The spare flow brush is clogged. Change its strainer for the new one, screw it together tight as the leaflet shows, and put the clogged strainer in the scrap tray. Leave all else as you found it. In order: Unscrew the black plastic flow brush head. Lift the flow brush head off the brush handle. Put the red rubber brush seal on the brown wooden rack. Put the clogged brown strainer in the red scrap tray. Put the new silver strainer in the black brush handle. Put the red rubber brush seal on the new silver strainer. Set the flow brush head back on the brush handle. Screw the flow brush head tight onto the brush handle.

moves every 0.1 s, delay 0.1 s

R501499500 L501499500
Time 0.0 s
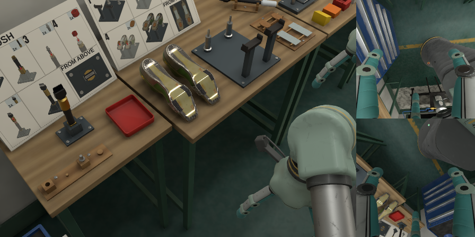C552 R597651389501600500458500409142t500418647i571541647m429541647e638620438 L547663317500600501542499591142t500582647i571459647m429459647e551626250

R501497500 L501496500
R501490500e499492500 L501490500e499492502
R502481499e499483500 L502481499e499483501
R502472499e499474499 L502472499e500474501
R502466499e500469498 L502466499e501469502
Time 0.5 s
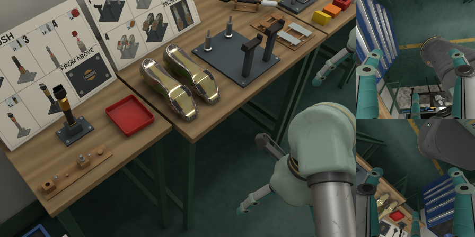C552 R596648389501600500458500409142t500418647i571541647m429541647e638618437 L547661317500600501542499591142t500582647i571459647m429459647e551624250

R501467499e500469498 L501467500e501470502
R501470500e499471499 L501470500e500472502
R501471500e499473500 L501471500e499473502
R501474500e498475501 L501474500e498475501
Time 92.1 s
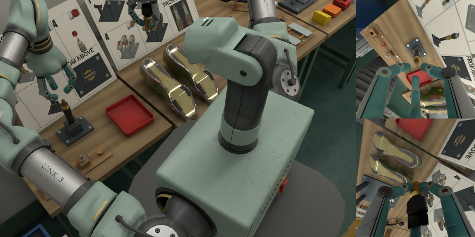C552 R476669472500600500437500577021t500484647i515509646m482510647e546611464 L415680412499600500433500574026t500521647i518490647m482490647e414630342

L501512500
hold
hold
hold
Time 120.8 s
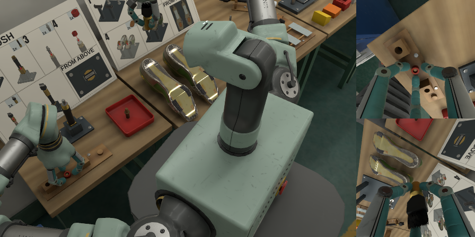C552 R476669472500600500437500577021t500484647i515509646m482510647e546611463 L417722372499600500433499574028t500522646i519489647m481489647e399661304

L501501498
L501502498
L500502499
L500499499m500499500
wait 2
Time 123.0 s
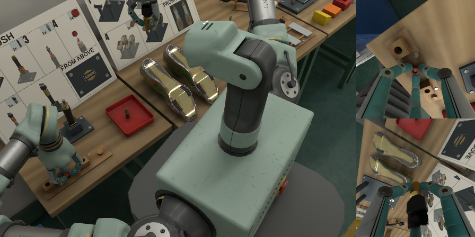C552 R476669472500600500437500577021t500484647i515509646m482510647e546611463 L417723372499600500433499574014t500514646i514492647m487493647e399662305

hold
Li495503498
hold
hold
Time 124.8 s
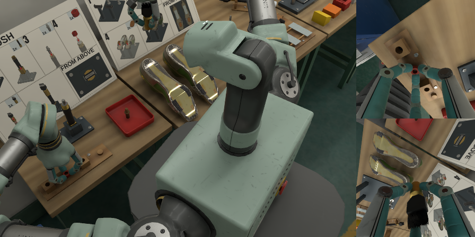C552 R476669472500600500437500577021t500484647i515509646m482510647e546611463 L417721372499600500433499574014t500514646i514492646m488493646e399661305

L501491499
L500488498
L500486498
L500486498
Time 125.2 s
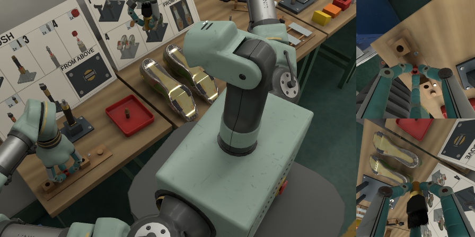C552 R476669472500600500437500577021t500484647i515509646m482510647e546611463 L417718372499600500433499574014t500514646i514492646m488493646e398659304

L501486499
L500483499
L500479500
L500473502
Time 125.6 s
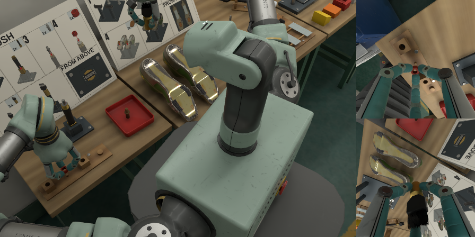C552 R476669472500600500437500577021t500484647i515509646m482510647e546611463 L417715372499600500433499574014t500514646i514492646m488493646e398656305

L500468504
L500464506500500499500
L500462509
L500461512
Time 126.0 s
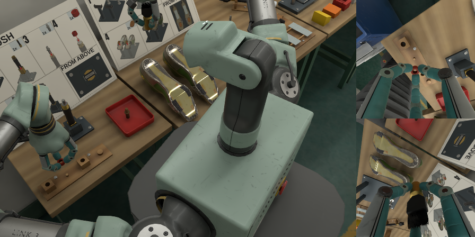C552 R476669472500600500437500577021t500484647i515509646m482510647e546611463 L417704374499600500433499574014t500514646i514492646m488493646e398648307

L499462514
L499463517
L499465520
L499467523
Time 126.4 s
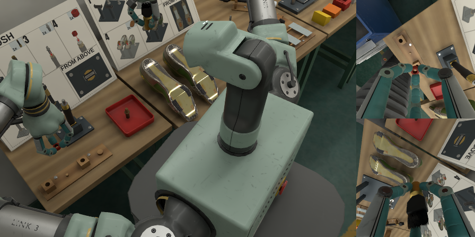C552 R476669472500600500437500577021t500484647i515509646m482510647e546611463 L417693378500600500433500574014t500514646i514492646m488493646e400642310

L500469526
L500472529
L500475531
L499479534
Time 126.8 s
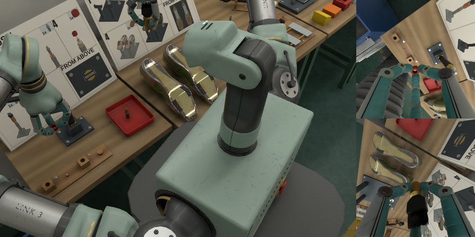C552 R476669472500600500437500577021t500484647i515509646m482510647e546611463 L416683387500600500433500574014t500514646i514492646m488493646e403634318

L500483536
L499488537
L499493538
L499501536
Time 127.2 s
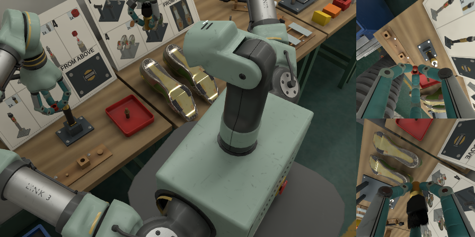C552 R476669472500600500437500577021t500484647i515509646m482510647e546611463 L416678399500600500433500574014t500514646i514492646m488493646e408629330

L500507532
L500513524
L500516516
L500516508
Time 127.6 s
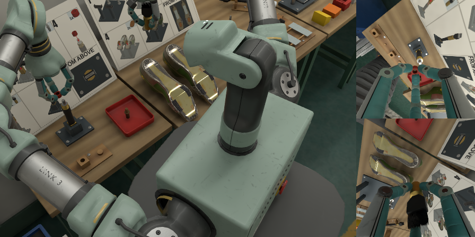C552 R476669472500600500437500577021t500484647i515509646m482510647e546611463 L415679410500600500433500574014t500514646i514492646m488493646e414629340

L500513503
hold
L501503499
hold
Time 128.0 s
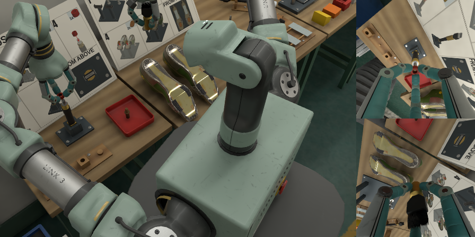C552 R476669472500600500437500577021t500484647i515509646m482510647e546611463 L415684413500600500433500574014t500514646i514492646m488493646e415632342

hold
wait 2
L501500498
L501501498t500497499i494504497m505503498
L501502498
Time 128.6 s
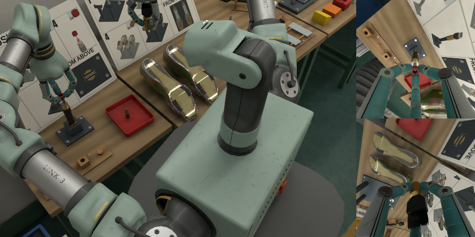C552 R476669472500600500437500577021t500484647i515509646m482510647e546611463 L415684413500600500433500574014t500514646i514492646m488493646e415633342

L501503498
L501503498
L500503498
L500503498
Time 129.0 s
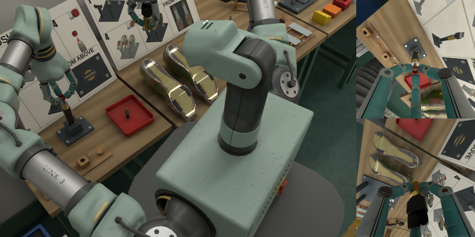C552 R476669472500600500437500577021t500484647i515509646m482510647e546611463 L415686413500600500433500574014t500515646i514493646m487493647e414634342

L500503498
L501504498
L501504498
L501505499
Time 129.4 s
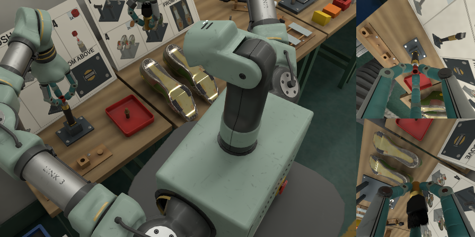C552 R476669472500600500437500577021t500484647i515509646m482510647e546611463 L415687413500600500433499574014t500515646i514493646m487493647e414635342

L501505499
L501505498
L501504498
L500503498e500508503
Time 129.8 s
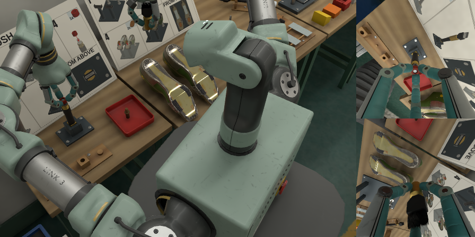C552 R476669472500600500437500577021t500484647i515509646m482510647e546611463 L415689413500600500433500574014t500515646i514493646m487493647e414636342

L500502498
L500501498
L501501498
hold
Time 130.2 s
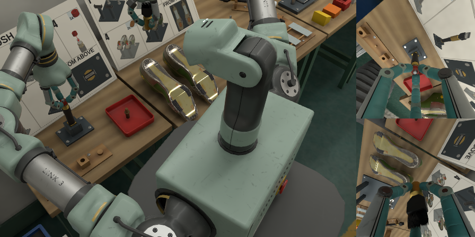C552 R476669472500600500437500577021t500484647i515509646m482510647e546611464 L415691413500600500433500574014t500515646i514493646m487493647e413638342

hold
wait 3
Lt500497499i496502498m504502498
Lt500499500i499501500m501501500
Lt500501500i501500500m499500500
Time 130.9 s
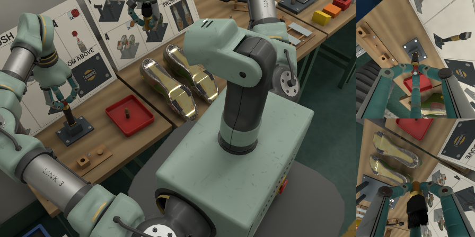C552 R476669472500600500437500577021t500484647i515509646m482510647e546611464 L415691413500600500433500574014t500515646i514493646m487494647e413638342

Lt500502500i502499500m498499500
Lt500504500i503498500m497498500
Lt500505500i504498500m496497500
Lt500508500i506496500m493495500
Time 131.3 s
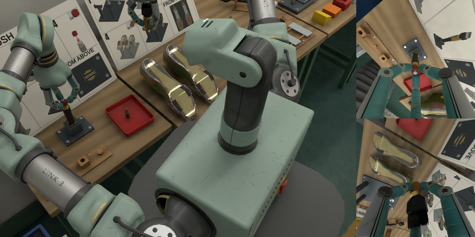C552 R476669472500600500437500577021t500484647i515509646m482510647e546611464 L415691413500600500433499574018t500517647i516492646m486493647e413638342

hold
hold
hold
hold
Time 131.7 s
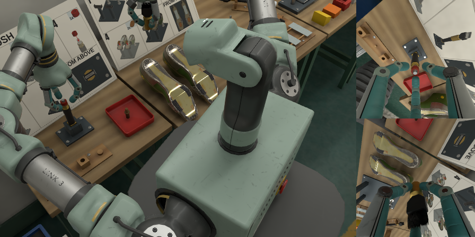C552 R476669472500600500437500577021t500484647i515509646m482510647e546611464 L415691413500600500433500574033t500525647i521488646m479488647e413638342

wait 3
R497498495500501500500 L500494498
R494498492500503500500 L500489498
R489497487500505500500 L500482496
R485497482500507500500 L501477494
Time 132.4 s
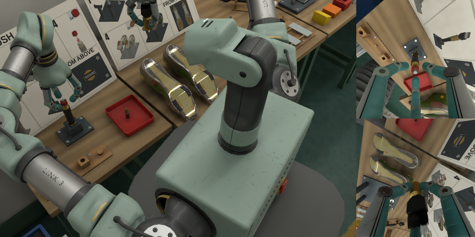C552 R475669471500600500437500578021t500484647i515509646m482510647e545611463 L415690413500600500433500574034t500525647i522488646m479488647e413637342

R479496477500509500500 L501470490
R475497472500511500500 L501466486
R472497469500513500500 L500463479
R470497466500515501500 L500462473t500502500i502499500m498499500
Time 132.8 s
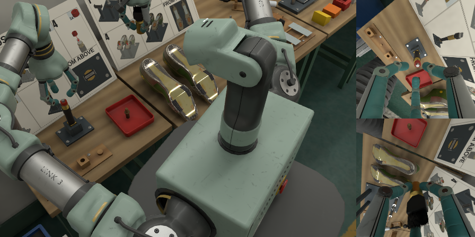C552 R469668465500600500445500583021t500484647i515509646m482510647e539609462 L416681411500600500433499574034t500525647i522488646m479488647e413631340

R468497465500515501500 L500464467
R467497464500515500500 L500467463t500504500i503498500m496498500
R466497464500515500500 L500471460t500508500i507496500m493496500
R466498464500516500500 L500474458t500504500i503498500m497498500
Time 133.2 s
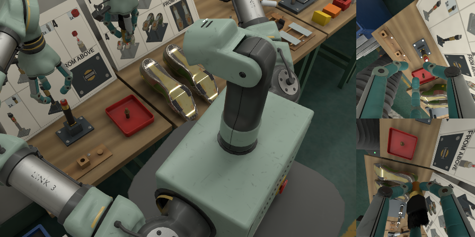C552 R459668454500600500460500591021t500484647i515509646m482510647e529608460 L415670402499600501433499574038t500527647i524487647m477487647e411624332

R467498465500516501500 L501477456t500510500i509495500m491494500
R467499465500515501500 L502479455t500503500i503498500m497498500
R467499465500515501500 L502481454t500510500i510494500m490494500
R467500465500515500500 L502483453t500503500i503498500m497498500
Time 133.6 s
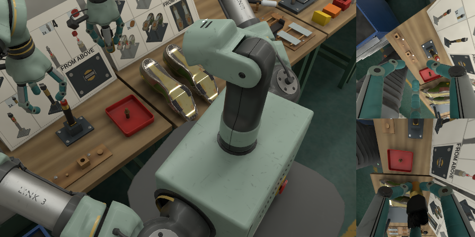C552 R448668443500600500476500597021t500484647i515509646m482510647e517607455 L415662388499600501433499574055t500536647i531483647m469482647e407619320

R467501465500515500500 L502485453t500510500i509494500m491495500
R467502465500515500500 L502486453t500503500i503498500m497498500e494498461
R467504465500515501500 L502487453t500510500i509495500m491495500
R468507466500516501500 L502487453t500503500i503498500m497498500
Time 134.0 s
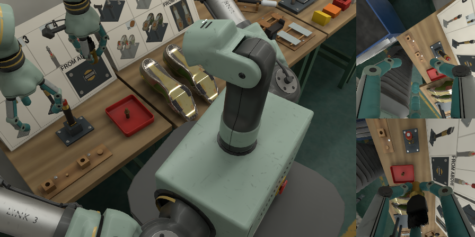C552 R435668431500600500495500600021t500484647i515509646m482510647e502608446 L416657371499600501433499574072t500544647i538478647m462478647e404617303

R468508467500516501500 L502488453t500510500i509495500m491495500
R469510468500515501500 L502489453t500503500i503498500m497498500
R471514471500514500500 L502490454t500511500i509495500m490495500
R474517474500513500500 L502491457t500503500i503498500m496498500
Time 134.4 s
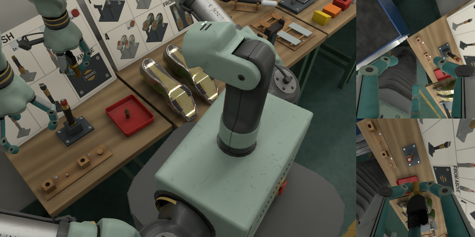C552 R426671421500600500511500599021t500484647i515509646m482510647e493610440 L416654358499600501433499574087t500552647i544474647m456474647e404616292

R479519479500512501500 L502492463t500511500i510494500m490494500
R484519484500510501500 L502493469t500503500i504498500m497498500
R491517489500508501500 L503495476t500511500i510494500m490494500
R495514494500506501500 L503496482t500517499i514492499m486492499
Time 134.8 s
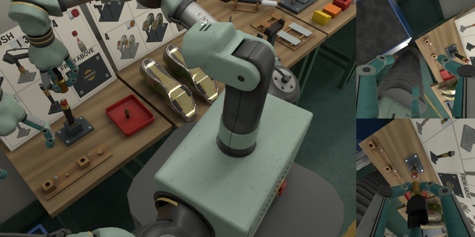C552 R417677413500600500525500597021t500484647i515509646m482510647e485615434 L416651345500600501433499574104t500560647i552470647m448470647e405616280

R498509497 Lt500518500i518490499m482490499
L502498495t500513500
Lt500507500i507496500
Lt500504499m498499500
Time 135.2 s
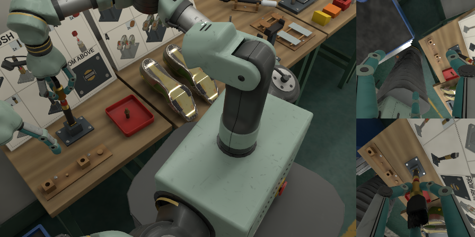C552 R416681412499600500530500595021t500484647i515509646m482510647e483617433 L416651340500600501433499574142t500579647i569460646m431460647e406616275

hold
hold
hold
Lt500500501
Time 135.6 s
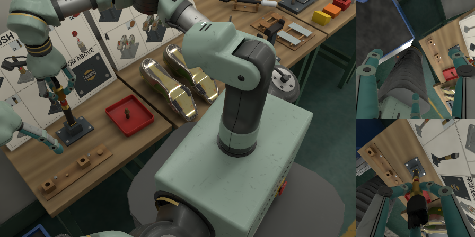C552 R415681411499600500530500595021t500484647i515509646m482510647e483617433 L416651340500600501433499574142t500583646i571459647m429459646e406615275

R503498502 L503498501
R504498502
Lt500499500
L503499501
hold
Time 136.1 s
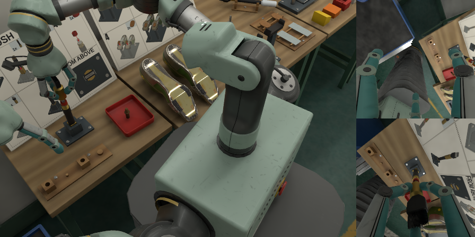C552 R416681412499600500530500596021t500484647i515509646m482510647e483617434 L417651340500600501433499574142t500582647i571459647m429459646e406615276

hold
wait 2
R501500500
R501502500
R501504500
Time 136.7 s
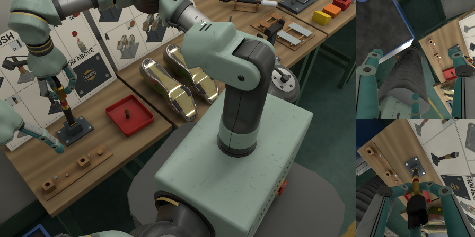C552 R416681412499600500530500595021t500484647i515509646m482510647e483618434 L417651341500600501433499574142t500582647i571459647m429459646e406615276

R501505500
R501505500
R501505500
R502505500
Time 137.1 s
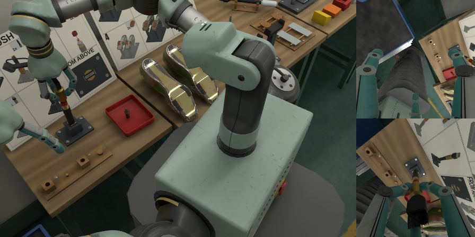C552 R416683412499600500530500595021t500484647i515509646m482510647e483618434 L417651341500600501433499574142t500582647i571459647m429459646e406615276

R502505500
R502504500
R502504500
R502504500
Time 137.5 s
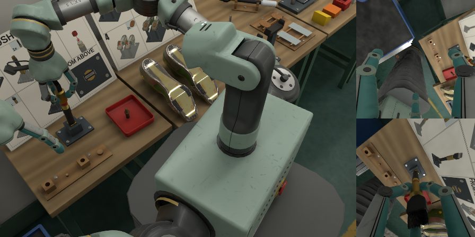C552 R416685412499600500530500595021t500484647i515509646m482510647e483620434 L417651341500600501433499574142t500582647i571459647m429459646e406615276

R502505500
R502505500
R502505500
R502504500
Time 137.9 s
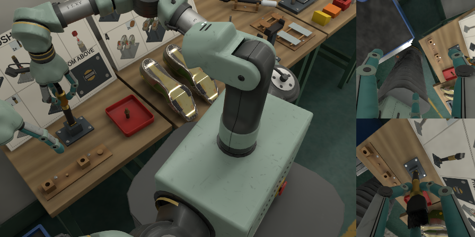C552 R416687412499600500530500595021t500484647i515509646m482510647e482621435 L417651341500600501433499574142t500582647i571459647m429459646e406615276

R502504500
R502503500
R502503500
R502503501
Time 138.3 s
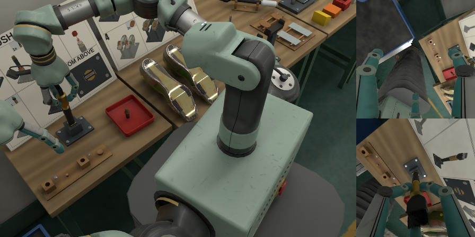C552 R416689412499600500530500595021t500484647i515509646m482510647e482622435 L417651341500600501433499574142t500582647i571459647m429459646e406615276

R502503501
R502503500
R502503500
R502503500
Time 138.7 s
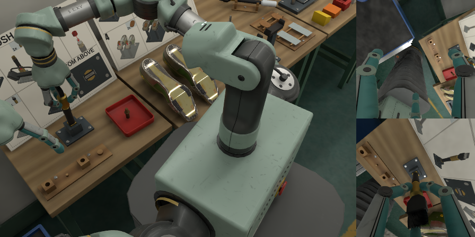C552 R416690412499600500530500595021t500484647i515509646m482510647e482623435 L417651341500600501433499574142t500582647i571459647m429459646e406615276

R502502500
R502502500
R502498500
hold
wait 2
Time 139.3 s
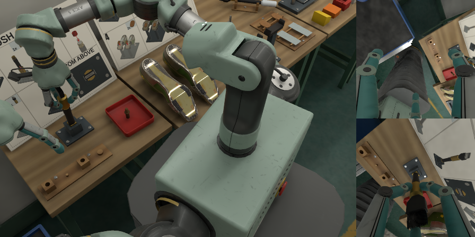C552 R416691412499600500530500595021t500484647i515509646m482510647e482623435 L417651341500600501433499574142t500582647i571459647m429459646e406615276

hold
Rt499503498m510496495
R502499500500501500500
R502499500500505500500
R501500500500510500500
R501500500500516500500
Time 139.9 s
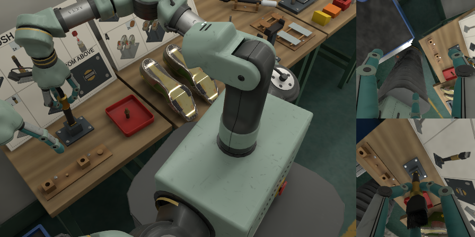C552 R416691412499600501532500595021t500484646i515509646m482510646e482623435 L417651341500600501433499574142t500582647i571459647m429459646e406615276

R501500501500522500500
R502500501499528500500
R502500501499534500500
R502500502500539500500
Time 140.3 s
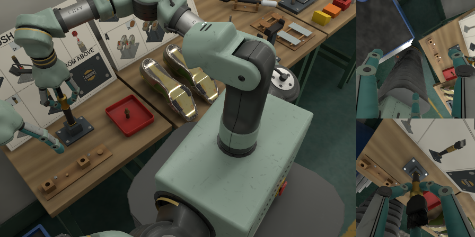C552 R415691412499600500555500584021t500484646i516508646m482511646e482623435 L417651341500600501433499574142t500582647i571459647m429459646e406615276

R502500502500542500500
R502500501500544500500
R502499501500545500500
R502499501500546500500
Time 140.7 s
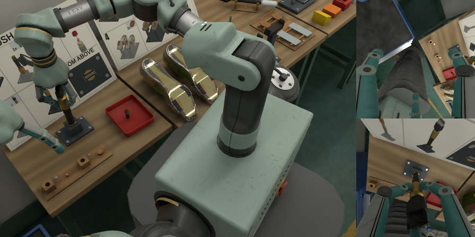C552 R415691412500600501590500544021t500483646i516508646m482511646e482624436 L417651341500600501433499574142t500582647i571459647m429459646e406615276

R502500502500546501500
R503500502500545501500
R503499501500545501500
R503499501500545500500
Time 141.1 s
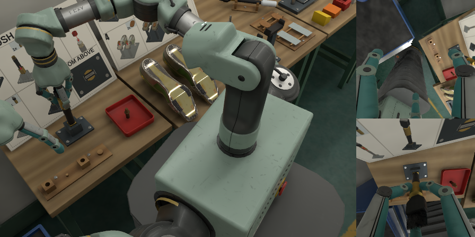C552 R415691413499600501600501501021t500483646i516508646m482511646e482625436 L417651341500600501433499574142t500582647i571459647m429459646e406615276

R503499501500545500500
R503499501500545500500
R503499501500546500500
R503499501500546500500
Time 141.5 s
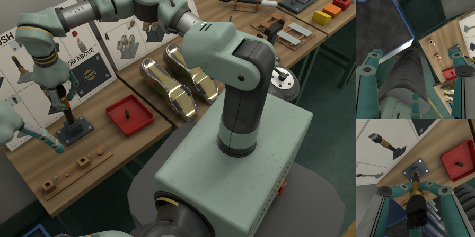C552 R415691413500600501588500452021t500483646i516508646m482511646e482626437 L417651341500600501433499574142t500582647i571459647m429459646e406615276

R503499500500546501500
R503500500500545501500
R503500500500545501500
R503499500500545500500
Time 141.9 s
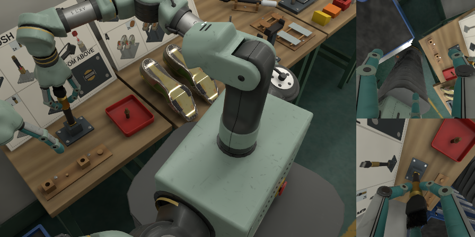C552 R415691413500600501553501415021t500483646i516508646m482511646e483627438 L417651341500600501433499574142t500582647i571459647m429459646e406615276

R503499500500545500500
R503499500500545500500
R503500500500545500500i493501498m509494496
R503499499500546500500
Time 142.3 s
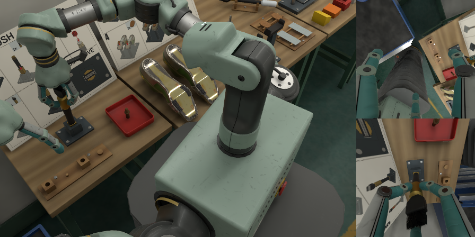C552 R416691413500600501505501400021t500484646i516508646m482511646e483628438 L417651341500600501433499574142t500582647i571459647m429459646e406615276

R503499499500546500500
R503499499500546501500
R502500499500545501500
R502500499500545501500
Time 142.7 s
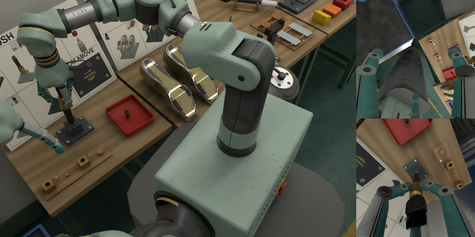C552 R416691413500600501455501411021t500483646i516509646m482510646e483629438 L417651341500600501433499574142t500582647i571459647m429459646e406615276

R502499499500545500500
R502499499500543500500
R502499499500540500500
R502500499500535500500
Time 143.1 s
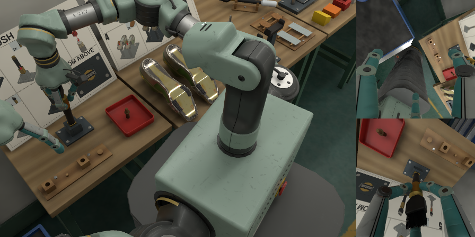C552 R417691413501600500415501447021t500484646i516509646m482510646e482631439 L417651341500600501433499574142t500582647i571459647m429459646e406615276

R502500499500530500500
R502499500500523500500
R502499500500517500500
R502499500500510501500
